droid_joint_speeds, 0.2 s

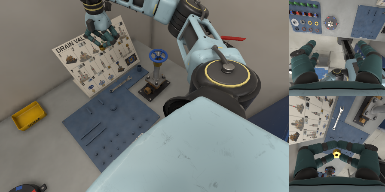R joints 79 57 -63 91 -96 107 13, 508 -323 315, 1 0 -100, -95 -31 -1, 0, tips 19 -6 108, 19 7 108, -19 13 109, -19 -14 110. L joints 158 42 -121 86 -44 112 -50, 394 241 580, 0 0 -100, 0 -100 0, 100, tips 19 58 131, 19 -58 131, -19 -58 131, -19 58 131. Torso joints 840. Base. Head -52 58. Camera 96 -54 668, 32 -42 -85, -79 -61 0

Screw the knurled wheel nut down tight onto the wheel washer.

[0.00, 0.00, 0.00, 0.01, 0.00, 0.00, 0.01, 1.00, 0.000, 0.000, 0.000, 0.000, 0.000, 0.000, 0.000, 0.000, 0.000, 0.000, 0.000, 0.000, 0.00, 0.01, 0.00, 0.01, 0.00, 0.00, 0.00, 0.11, 0.000, 0.000, 0.000, 0.000, 0.000, 0.000, 0.000, 0.000, 0.000, 0.000, 0.000, 0.000, 0.000, 0.000, 0.000, -0.52, 0.00, 0.00]
